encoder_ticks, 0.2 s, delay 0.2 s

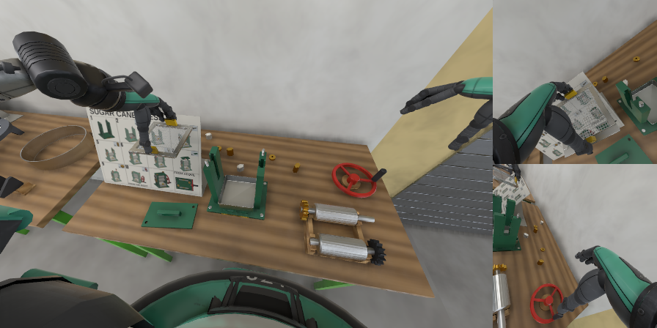R joints 22 75 0 103 108 -70 -28, 463 -340 342, 12 21 -97, 71 67 23, 96, tips 15 -12 123, 21 106 124, 4 106 125, -13 107 122, -28 104 102. L joints 74 95 -62 137 71 -69 49, 390 297 294, 0 -1 -100, -100 -2 0, 96, tips 15 16 121, 21 -114 120, 4 -113 123, -12 -107 122, -28 -105 102. Torso joints 341. Base. Head 10 48. Camera 94 14 574, 63 12 -77, 17 -98 -1
2296,2902,2053,3218,3271,1248,1724,96,15,-12,123,21,106,124,4,106,125,-13,107,122,-28,104,102,2885,3124,1339,3611,2856,1264,2601,96,15,16,121,21,-114,120,4,-113,123,-12,-107,122,-28,-105,102,341,0,0,2048,2162,2595

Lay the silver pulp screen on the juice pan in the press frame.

2298,2902,2054,3217,3272,1246,1724,96,15,-12,123,21,106,124,4,106,125,-13,107,122,-28,104,102,2926,2862,1315,3637,2749,1072,2801,96,13,5,123,21,-100,124,4,-99,126,-12,-107,122,-28,-105,102,341,0,0,2048,2161,2595
